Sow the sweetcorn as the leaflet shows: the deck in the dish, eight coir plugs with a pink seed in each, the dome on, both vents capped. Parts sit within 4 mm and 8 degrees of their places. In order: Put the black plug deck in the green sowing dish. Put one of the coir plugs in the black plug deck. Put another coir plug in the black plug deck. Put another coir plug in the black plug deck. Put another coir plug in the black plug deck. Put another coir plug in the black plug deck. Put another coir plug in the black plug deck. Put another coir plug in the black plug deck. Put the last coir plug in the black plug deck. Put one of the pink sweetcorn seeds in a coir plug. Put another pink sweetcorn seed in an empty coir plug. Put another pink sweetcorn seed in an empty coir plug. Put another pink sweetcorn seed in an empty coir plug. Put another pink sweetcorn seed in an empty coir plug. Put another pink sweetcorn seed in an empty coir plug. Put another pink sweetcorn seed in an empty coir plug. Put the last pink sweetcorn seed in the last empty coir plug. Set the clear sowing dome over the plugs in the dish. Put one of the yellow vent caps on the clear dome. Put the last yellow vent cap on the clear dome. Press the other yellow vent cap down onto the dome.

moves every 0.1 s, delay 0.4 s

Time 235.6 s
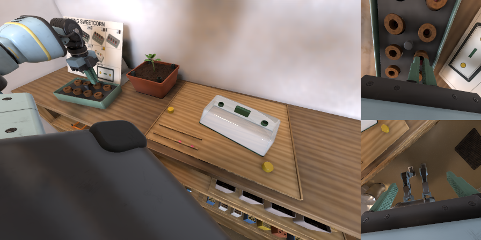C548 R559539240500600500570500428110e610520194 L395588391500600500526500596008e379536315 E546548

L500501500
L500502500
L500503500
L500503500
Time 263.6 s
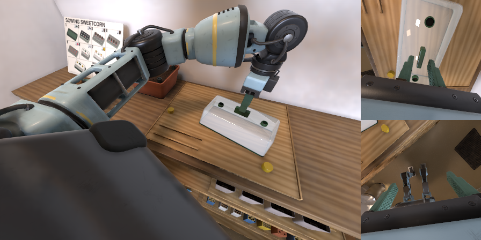C548 R559539240500600500570500428110e610520194 L553575331500600500561500579032e478535339 E546548

L500514501
L500510500
hold
hold
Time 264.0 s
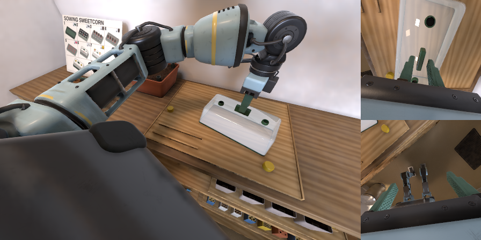C548 R559537239500600500570500428110e609519194 L553576331500600500561500579026e477533339 E546548

hold
L500500500500500500474
hold
hold
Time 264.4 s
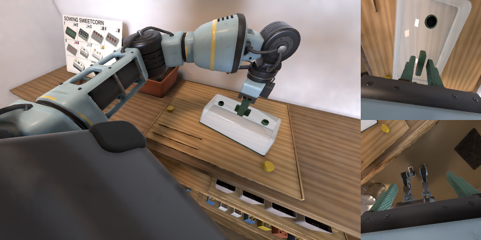C548 R559537239500600500570500428110e609519194 L553580331500600500561500579026e477535339 E546548

hold
hold
hold
L500497500
L500492500
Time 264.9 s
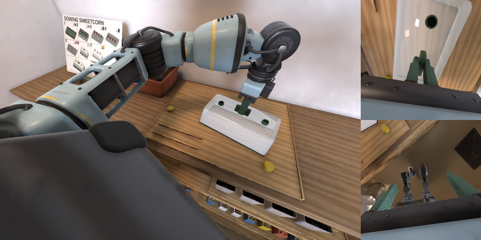C548 R559537239500600500570500428110e609519194 L553580331500600500561500579012e477535339 E546548

L500485500
L499478500
L493472500500499500500
L485471499500498500500
L473476498500497500500e475486507
L463485497500496500500e465484509
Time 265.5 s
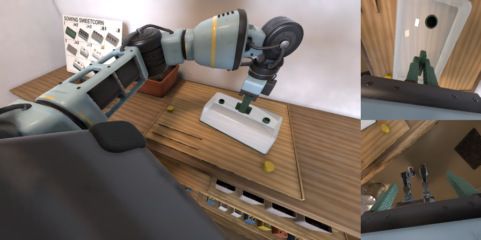C548 R559537239500600500570500428110e609519194 L553577331500600500561500579012e477534339 E546548

L458491496500495500500
L456495495499495500500
L455496497499495500500
L454497499500495501500
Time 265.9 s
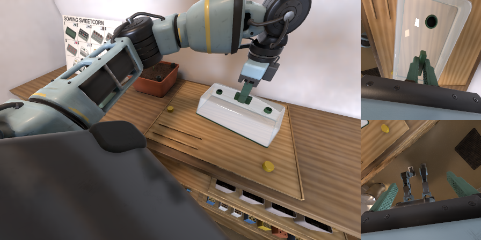C548 R559537239500600500570500428110e609519194 L546566331500600500559500581012e472528341 E546548

L454498500500496501500e457501503
L455499503499496500500
L455499507499496500500
L455500509500496501500
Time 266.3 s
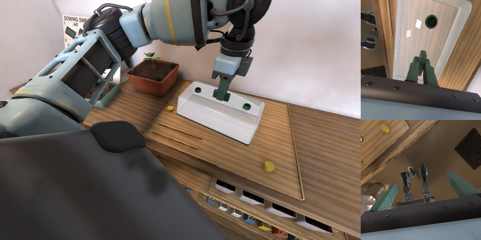C548 R559537239500600500570500428110e609519194 L528562329501600500553499585012e454526344 E546548

L456499510500497501500
L455499511500497501500
L455499512
L457498514500498500500
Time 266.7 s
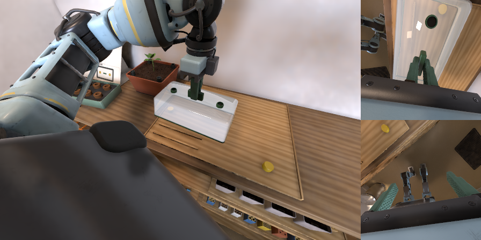C548 R559538239500600500570500428110e610519194 L508563330501600500547500588012e435528345 E546548

L457498516500498500500
L458498517500498500500
L458499517500498500500
L457499517
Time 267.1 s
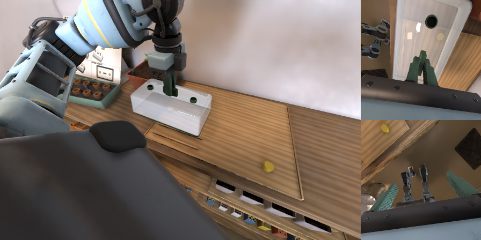C548 R559538239500600500570500428110e610519194 L489562335500600500544500590012e416532341 E546548

L457499518500498501500
L459500518
L460500518500498500500e477510481
L461500517500498500500
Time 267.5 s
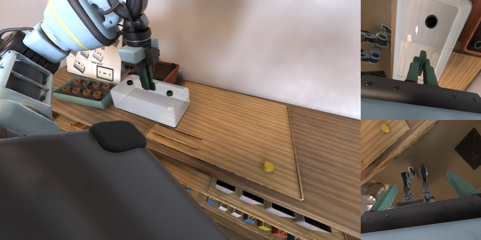C548 R559538239500600500570500428110e610519194 L470562342501600500541500591012e399536333 E546548

L461499518
L462499518500498501500e484499482
L462500518
L463500517500498500500
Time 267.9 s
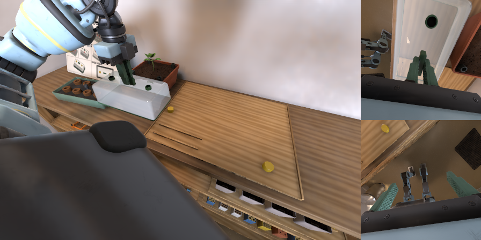C548 R559537239500600500570500428110e609519194 L452561350500600500539500592012e387539324 E546548

L463500517501498500500e489499485
L464499518501498500500e490494486
L465499518500498500500e492490488
L466500517500498500500e493488489
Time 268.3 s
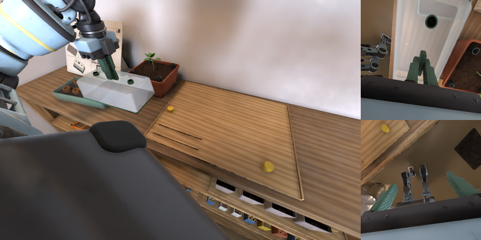C548 R559538239500600500570500428110e609519194 L436562358500600499536501593012e380541317 E546548

L467500517501498501500e494487490
L467500517501498501500e496486492
L467500518500498500500e498485494
L468500519500498500500e501485497
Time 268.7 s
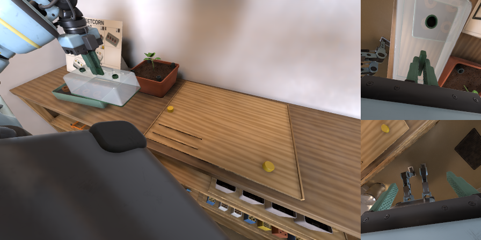C548 R559537239500600500570500428110e609519194 L420561365501600499534500594012e375538311 E546548

L468500519500497500500e502485499
L468500519e504485502
L469501519501498500500e505485503
L473505516501498501500
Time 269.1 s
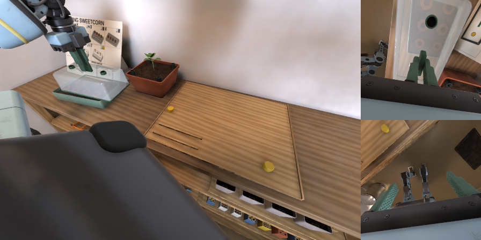C548 R559538239500600500570500428110e609519194 L405561373500600499531500595012e374532307 E546548

L482510511
L491516505
L497515501
L500509500
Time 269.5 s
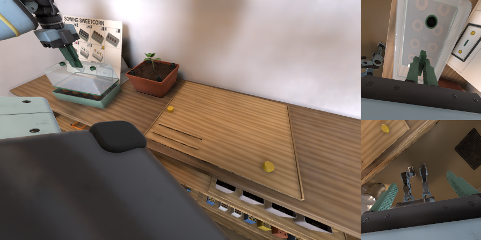C548 R559537239500600500570500428110e609519194 L391562381501600499528500596012e376526308 E546548

L501504500
hold
L500500500
hold
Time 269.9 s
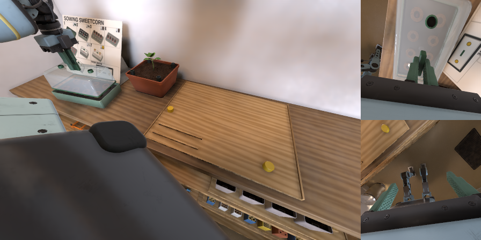C548 R559537239500600500570500428110e609519194 L386567384500600500527500596012e376526309 E546548

hold
L500501499
L500503499
L499503500
L499503500
L500503500
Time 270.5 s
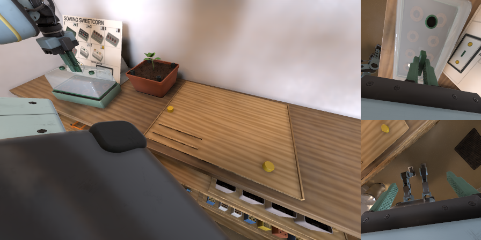C548 R559537239500600500570500428110e609519194 L386568384500600500527500596012e376526309 E546548

L501503500
L500503500
L500503500
L500503500
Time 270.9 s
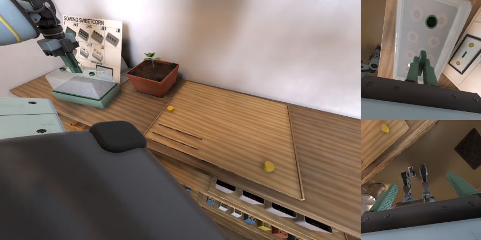C548 R559537239500600500570500428110e609519194 L386570384500600500527500596012e375526308 E546548

L500503500
L500503500
L500502500
L500502500
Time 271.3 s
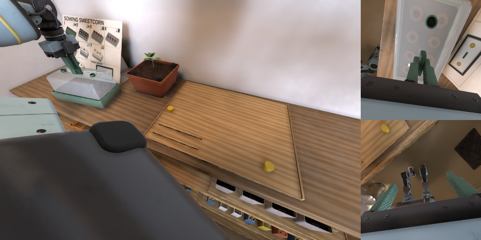C548 R559537239500600500570500428110e609519194 L386571384500600500527500596012e375526308 E546548

L500503500
L500504500
L500500500
hold
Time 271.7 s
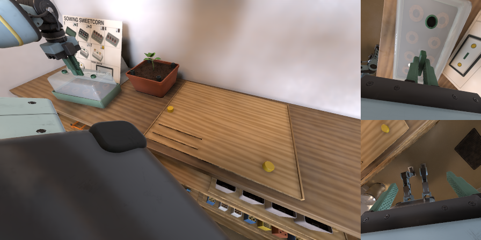C548 R559537239500600500570500428110e609519194 L386573384500600500527500596012e375526308 E546548

hold
hold
hold
hold
L500500500500500500532
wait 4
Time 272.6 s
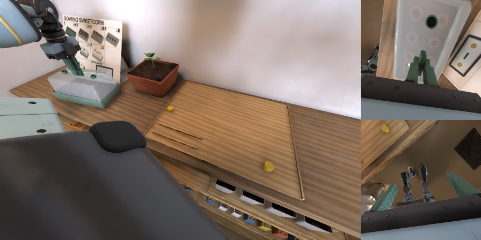C548 R559537239500600500570500428110e609519194 L386573384500600500527500596012e375526308 E546548

hold
hold
hold
L500497500
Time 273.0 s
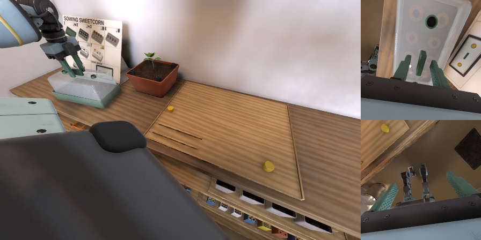C548 R559537239500600500570500428110e609519194 L386573384500600500527500596044e375526308 E546548

L500492500
L500486500
L502481500
L509478496
L517479492500501500500
L529487486500503500500e499489493
L538496481500504500500
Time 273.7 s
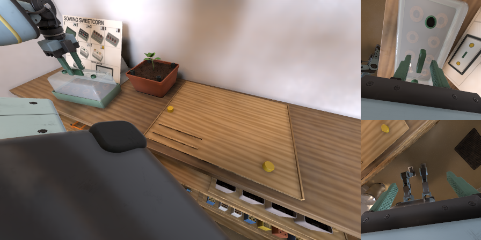C548 R559537239500600500570500428110e609519194 L386569384500600500527500596044e376526308 E546548

L543500479499504500500
L543499480500504499500
L543500481500504499500
L543500481500504499500
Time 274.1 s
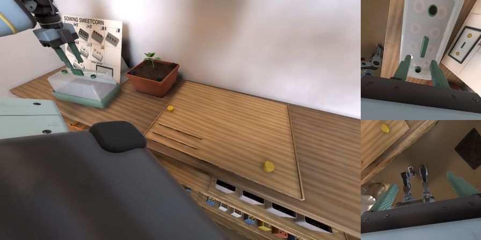C548 R559537239500600500570500428110e609519194 L393561381500600500529500596044e376522307 E546548

L544501480499504499500
L544501480499504500500e505508513
L544501480500504500500
L544501480500505499500
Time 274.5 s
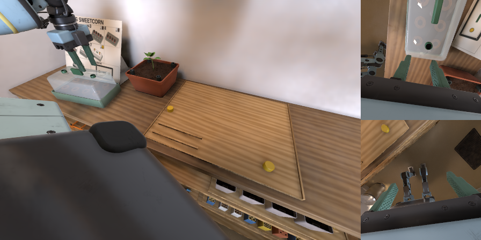C548 R559537239500600500570500428110e609518194 L411560372499600501534500594044e375520305 E546548

L543503480499505499500
L544504483499504500500
L545507487500504500500
L544509490500504500500
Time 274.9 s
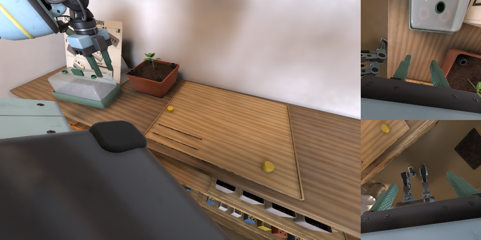C548 R559538239500600500570500428110e609519194 L433562362500600500541500591044e379525312 E546548

L543511493500504500500
L543512495500505500500e539537531
L542513498500505499500e538523524
L541513500500504500500e535514520
